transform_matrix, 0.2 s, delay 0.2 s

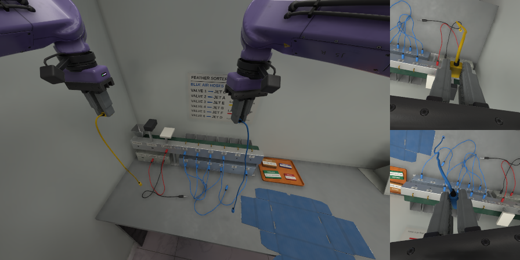R 462 -128 580, 3 1 -100, -24 97 0, 13. L 481 271 590, 3 0 -100, 11 99 1, 17. Base. Head 0 38. Camera 138 0 787, 79 0 -62, 0 -100 0
right matrix: -0.970 -0.240 0.034 0.462 -0.240 0.971 0.011 -0.128 -0.035 0.003 -0.999 0.580; gripper: 0.013
left matrix: -0.993 0.112 0.032 0.481 0.112 0.994 0.002 0.271 -0.031 0.006 -0.999 0.590; gripper: 0.017
base: 0.000 0.000 0.000
head: 0.000 0.665

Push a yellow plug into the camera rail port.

right matrix: -0.970 -0.240 0.034 0.460 -0.240 0.971 0.011 -0.127 -0.036 0.002 -0.999 0.581; gripper: 0.000
left matrix: -0.993 0.112 0.033 0.479 0.112 0.994 0.002 0.272 -0.033 0.006 -0.999 0.591; gripper: 0.000
base: 0.022 -0.001 -0.079
head: -0.001 0.664
